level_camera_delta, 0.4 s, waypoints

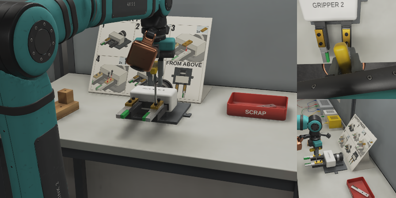R 12 387 1238, 1 100 0, 99 -1 -13, 17. Base. Camera 536, -1 34 94, 100 2 0

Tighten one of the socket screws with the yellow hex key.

R500494500500513501483 B500500500
